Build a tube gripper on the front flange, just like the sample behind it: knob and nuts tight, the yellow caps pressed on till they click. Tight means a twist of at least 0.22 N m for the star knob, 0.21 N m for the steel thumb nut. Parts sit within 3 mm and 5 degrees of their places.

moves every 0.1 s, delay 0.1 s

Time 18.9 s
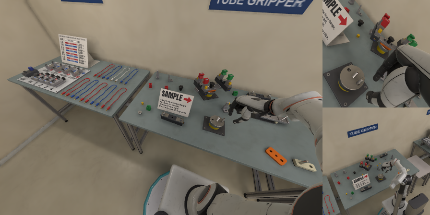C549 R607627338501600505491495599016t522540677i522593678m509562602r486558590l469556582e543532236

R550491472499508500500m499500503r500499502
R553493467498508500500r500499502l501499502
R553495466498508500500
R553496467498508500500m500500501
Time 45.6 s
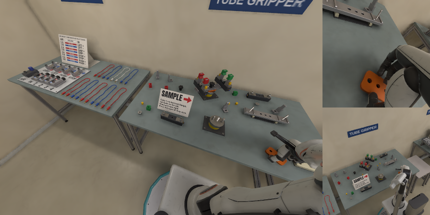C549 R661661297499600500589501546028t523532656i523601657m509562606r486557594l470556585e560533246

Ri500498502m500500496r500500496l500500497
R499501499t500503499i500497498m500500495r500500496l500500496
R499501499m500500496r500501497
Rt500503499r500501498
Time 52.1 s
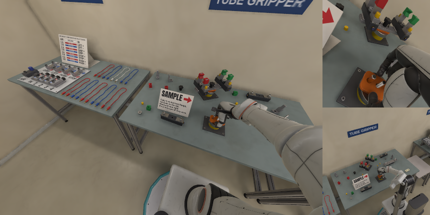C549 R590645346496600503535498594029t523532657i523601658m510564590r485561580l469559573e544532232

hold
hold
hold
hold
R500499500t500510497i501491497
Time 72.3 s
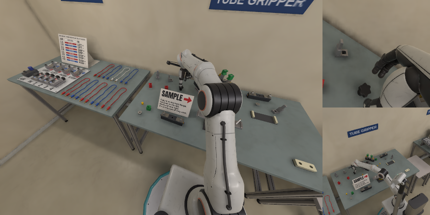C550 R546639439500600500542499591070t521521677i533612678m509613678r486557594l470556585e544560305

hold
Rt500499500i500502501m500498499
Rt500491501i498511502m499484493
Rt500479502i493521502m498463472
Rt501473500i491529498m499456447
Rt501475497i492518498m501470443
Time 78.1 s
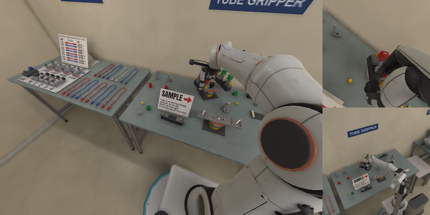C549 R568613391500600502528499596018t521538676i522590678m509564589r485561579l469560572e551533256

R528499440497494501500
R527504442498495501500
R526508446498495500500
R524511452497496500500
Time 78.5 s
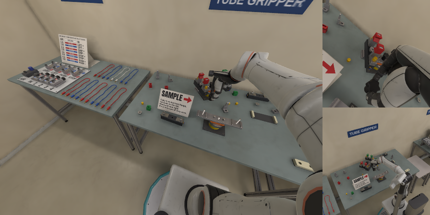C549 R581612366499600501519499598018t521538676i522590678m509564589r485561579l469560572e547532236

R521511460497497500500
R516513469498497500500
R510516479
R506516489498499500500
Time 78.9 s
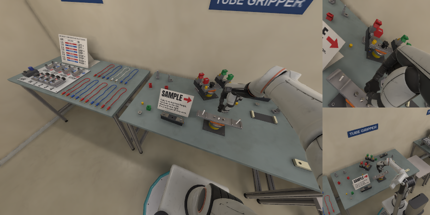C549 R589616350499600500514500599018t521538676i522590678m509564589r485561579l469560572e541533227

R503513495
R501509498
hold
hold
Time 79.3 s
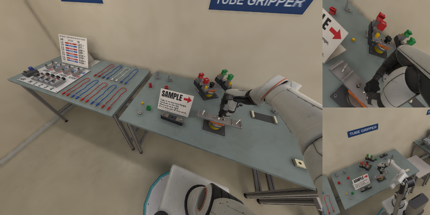C549 R591623345499600499513502599018t521538676i522590678m509564589r485561579l469560572e540533228

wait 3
R500500500
R500501501
Rt502515497
hold
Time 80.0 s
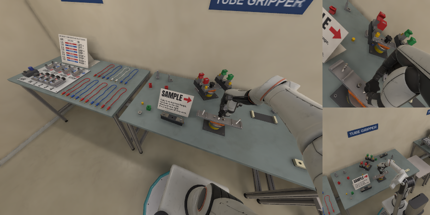C549 R591623346499600498513502599018t521538676i522590678m509564589r485561579l469560572e541533228

R500499499
hold
R502501499
R503503499501500499500
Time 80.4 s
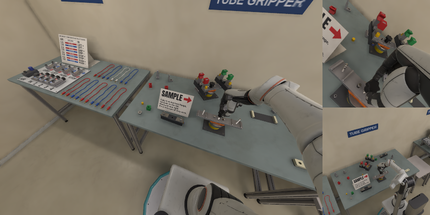C549 R591623346499600498513502599018t522538676i522590678m509564589r485561579l469560572e541533228

R502505499
R501505498
R501505498
R500505499
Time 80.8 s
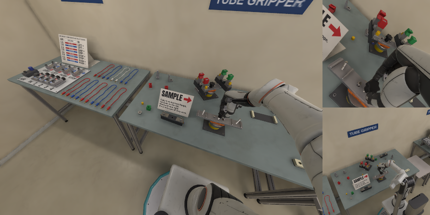C549 R592626345500600499513501599018t522538676i522590678m509564589r485561579l469560572e541533228

R500505500
R500505500
R500506499
R500505499
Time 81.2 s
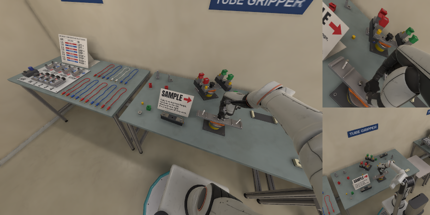C549 R592628345500600499513501599018t522538676i522590678m509564589r485561579l469560572e541533229

R500505499
R500499499
hold
hold
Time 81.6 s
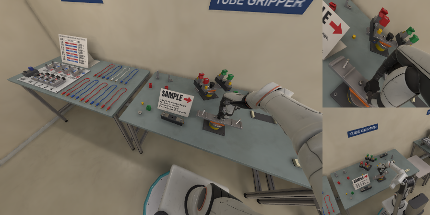C549 R592629345500600499513501599017t522539676i522591678m509564589r485561579l469560572e541533229

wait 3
Rt501513497i501487497
R500499499t500506499i500494499
Rt500499500i501500500
R500500499i500501500
Rt500498500i500501500
R501499500t500498500i500502500
R501498499498500500500t500496500i500503500
R501499497497500501500t500491500i500510500m500498507r500498506l501498505
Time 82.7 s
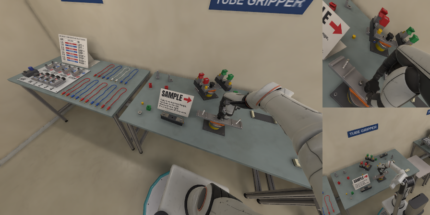C549 R592629345500600499513501599022t522536677i522594678m509564589r485561579l469560572e541533229

R500499496496500501500i500510500m500497510r500498505l500498504
R500499497496500501500m500498512r500497509l501497508
R500498499m499500509r500500505l500500505
Ri499501500r500501505l500501504
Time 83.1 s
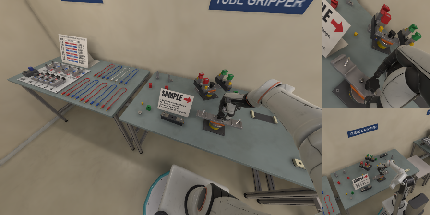C549 R592628344499600493513507599034t521528677i522605678m509561601r486558588l469556579e542533230

Rm500501503r500500503l500500502
Rm500500502r500500503
R501500498r500499502l501499502
R507500490r500499502
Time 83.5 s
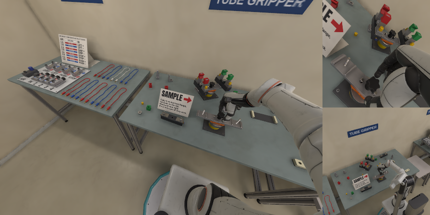C549 R592628344499600493513507599035t522527677i521606678m509562605r486559592l469557582e542533231

R513500482
R512500480r500499501l501499501
R508501480i500496499
R500500481
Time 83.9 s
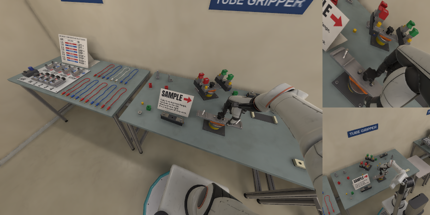C549 R596628337498600494513506599037t522527677i521609679m509562605r486557594l470556584e539533229

R492499483i501494499
R484499488
R477498495i502494500
R471499503
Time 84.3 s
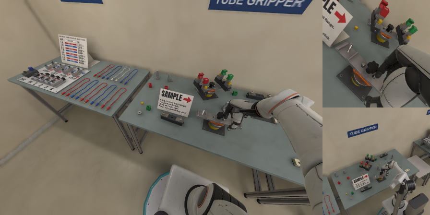C549 R593628331499600494515506599033t522527677i520601677m509561605r486557594l470555584e534535223

R473501510i502504501
R481502517i501509501
R491501520i500509501
R501500519i499509501
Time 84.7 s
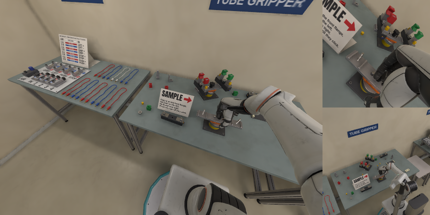C549 R584628335499600493513507599032t522527677i523600677m509562605r486557594l470555584e536535219

R509500517i499508501
R517500511i498506501
R522501506i498505501
R524501499
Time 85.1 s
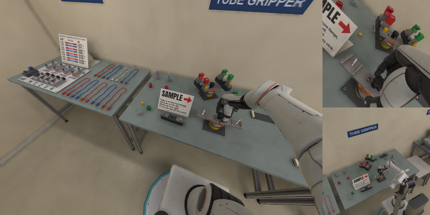C549 R588628341498600493513507599037t522527677i522609679m509562605r486557594l470555584e540533226

R522500492i499498499
R516499486i499496499
R508500482i500495499
R500499481i500494499
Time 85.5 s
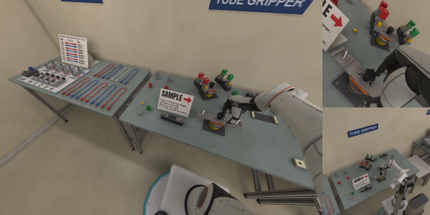C549 R596628338498600494513507599038t522527677i521611678m509562605r486557594l470555584e540533229

R492498483i500493499
R483498488i501492500
R476498493i502492500
R470499502i502494500
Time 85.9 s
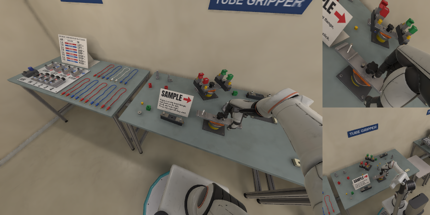C549 R593628331499600494515506599033t522527677i520603678m509561605r486557594l470555584e534535223

R473501510
R483502516i501506501
R493501519i500507501
R502500518i500508501
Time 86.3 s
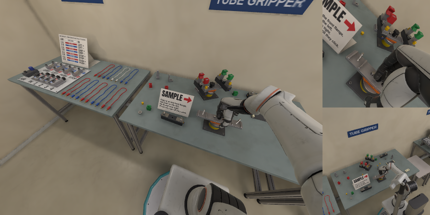C549 R584628334499600494514506599031t522527677i522598677m509561605r486557594l470555584e536535219

R510500516i499509501
R517500512i499508501
R523499506i498507501
R525499498i498502500
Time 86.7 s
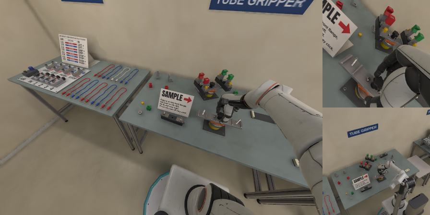C549 R589628341498600493512507599036t522528677i523609679m509562605r486557594l470555584e540533226

R523499491i498499499
R516499485i499496499
R508500482i499495499
R498501482i500495500
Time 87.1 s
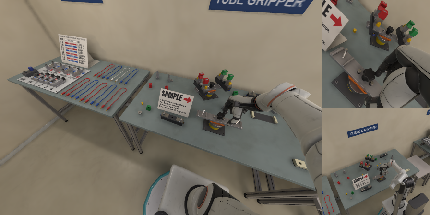C549 R597628337498600494513507599037t522527677i521609678m509562605r486557594l470555584e539533229

R491501483i501497500
R484500487i502495500
R478500494i502494500
R474501503
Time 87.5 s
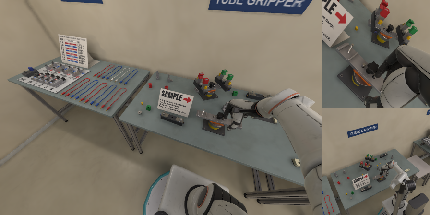C549 R594628331499600494514506599035t522527677i520606678m509561605r486557594l470555584e534535223

R476501511i502503501
R483502517i501508501
R491501520i500509501
R500501519i499511501
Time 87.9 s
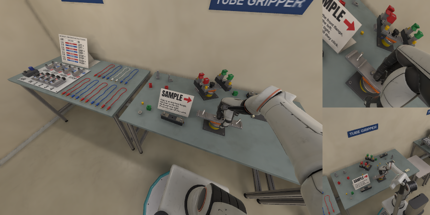C549 R584628335499600493513507599031t522527677i523598677m509562605r486557594l470555584e536535219

R509500517i498510501
R519500513
R525500509i498505501
R518501504i498501500
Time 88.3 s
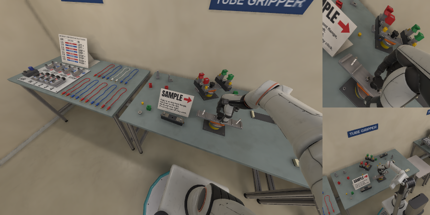C549 R589628341498600493513507599037t522528677i522610678m509562605r486557594l470555584e540533227

R507500501i499498500
R501499500i500496500
Ri501496500
R501499499i501496499
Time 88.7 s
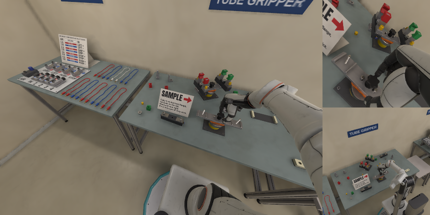C549 R592628342498600493513507599036t522527677i521609679m509562605r486557594l470555584e541533230

R507499494i500496499
R512498489i500496499
R511498485i500496500
R507499482i500495500
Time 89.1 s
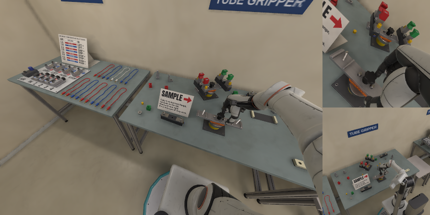C549 R596628339498600494513506599036t522527677i521608678m509562605r486557594l470555584e540533229

R500499481
R491499483i501494499
R482499488i501494499
R475499494
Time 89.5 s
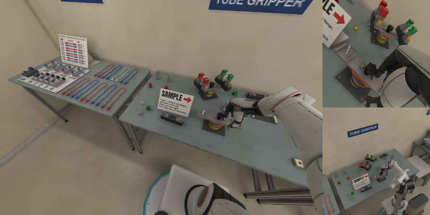C549 R595628332499600494513506599035t522527677i520606678m509561605r486557594l470555584e536534225

R472499502
R477499510i501504501
R485501516i500506501
R492500519i500507501
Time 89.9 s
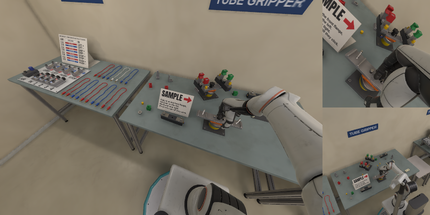C549 R586627332499600494514507599031t522527677i522598677m509561605r486557594l470555584e535536219

R502500519i499509502
R510499517i499508501
R519500513i498507501
R525500510
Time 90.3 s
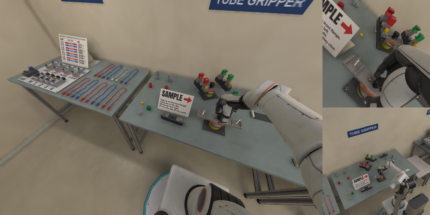C549 R586627340498600493513507599035t522528677i523605678m509562605r486557594l470555584e539534224

R518499505
R507499501i499499499
Ri500497499
Ri500497500
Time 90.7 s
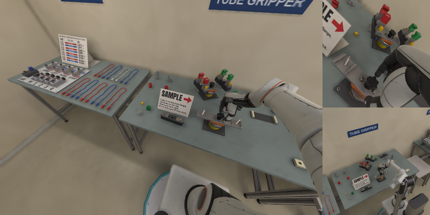C549 R592627342498600493513507599036t522527677i521608678m509562605r486557594l470555584e541533230

Rt499501500i500497500
R500496500t500503500i501497500
R499493499t500507499i501493499m500500497r500501497l500501498
R499493499t501511498i501489498m500499495r500500496l501500496
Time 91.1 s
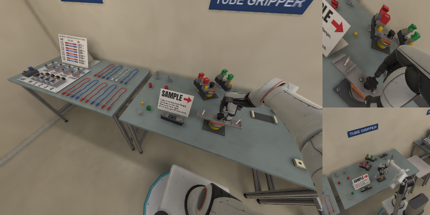C549 R592626343498600493513507599033t521529677i522606678m509561605r486557594l470555584e541533229

R500495500500498500500t500498500i500499500m500500501r500500501l500500501
R500497502501489500500i499504501
R500499504503480500500
R500500505504475501500m500501501
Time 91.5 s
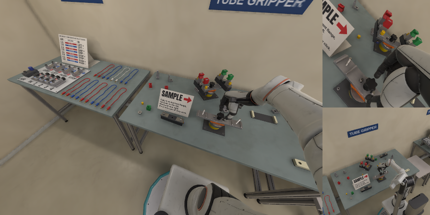C549 R592625343500600495501505600031t522530676i522604678m509561605r486557594l469556584e541533230

R500501505505472501500
R500502505505474501500
R500507503502485501500
R501511500
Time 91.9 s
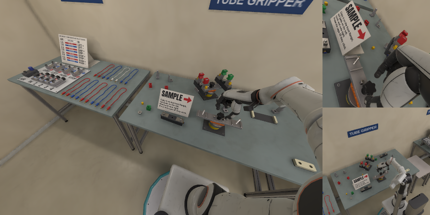C549 R592625346501600501464499593033t522529676i521605678m509562605r486557594l469556585e546532238

R500512499
R500509499
R500506499
R500503499
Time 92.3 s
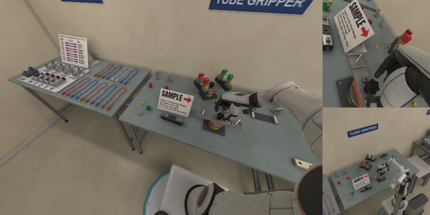C549 R592630346500600500463500593033t522529676i521605678m509562605r486557594l469556585e548532240

R500501499
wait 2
R500498499t500504500i500495500
Rt500505500i500494500
R500498500i500494500
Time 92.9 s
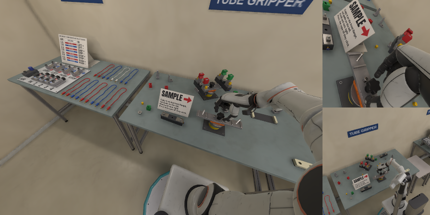C549 R592631345500600500463499593032t522530676i521604678m509562605r486557594l469556585e548532241

Rt500504500i500494499
Rt500503500i500494499
Rt500503500i500495500
Rt500503500
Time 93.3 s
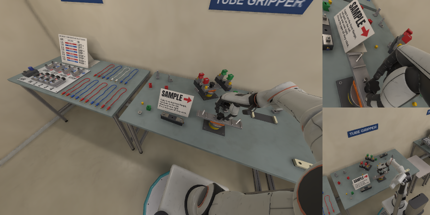C549 R592630346500600500463499593022t522535676i522596678m509562605r486557594l469556585e548532240

Rt499504500i499496500
Ri500495500
Rt500499500i500495500
Rt501510498i502490497m500500498r500500498l501500499
R500500499t502522494i503480493m500500495r500500496l501501496
Rt502531491i504472490r500500496
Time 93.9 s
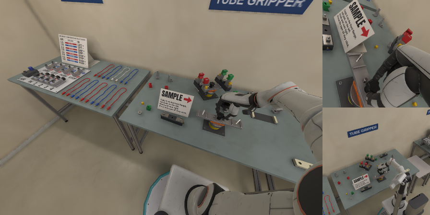C549 R592630346500600501463499593019t521537677i522592679m509562605r486557594l469556585e548532240

Rm500500495r500500496l501501496
Rt503529491i505472490m500500496r500500496l501501497
Rm500500496r500501496l501501497
R500499499500507500500m500500496r500501496l500501497
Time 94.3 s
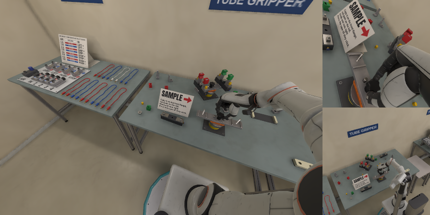C549 R592630345500600500463499593015t521540676i522591678m509562598r486557588l470557579e548532240

R500499499500520500500m500500496r500501496l500501497
R500499499500528500500m500500496r500501496l500501497
R500499499501528499500m500500496r500501496l500501497
R500499499501525499500
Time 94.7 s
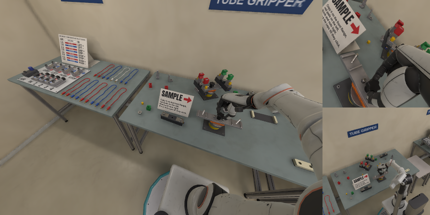C549 R592630345499600500482500598015t521540676i523591678m509562594r486558584l470558575e544532235

R500499499500522499500t504529491m500501497r499502498l500501498
R500499499500520499500
R500499499500519499500
R500499499500518499500
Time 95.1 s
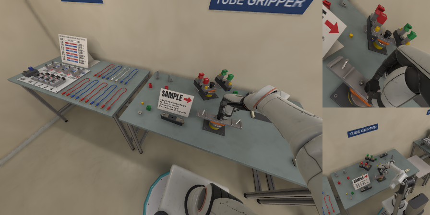C549 R592630345499600500519500598016t521540676i523591678m509563590r486560580l469560573e541533227

R500499499500518499500
R500499499500519499500
R500499499500519500500
R500499499499519500500
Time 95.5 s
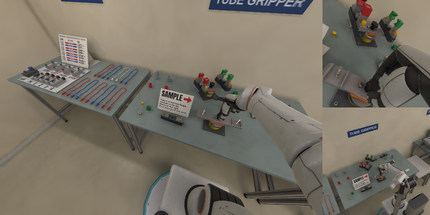C549 R592630345500600501549499587016t521540676i523591678m509563589r486560580l469560572e541534224

R500499499499521499500t505528491m500501500r500501499
R500499498499524499500
R500499498500526499500
R500499499500525499500
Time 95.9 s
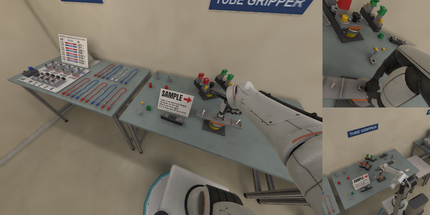C549 R591630345500600501575499567016t522540676i523591678m509564589r486561579l469560572e544533225

R500499499499524500500
R500499499499523500500
R500499499499522500500
R500499499499522500500
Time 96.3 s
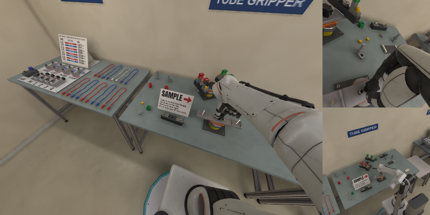C549 R591630345501600501594499535016t523540676i523591678m509564589r486561579l469560572e547532232

R500499499499522500500
R500499499499522500500
R500499499499522500500
R500499499499522501500
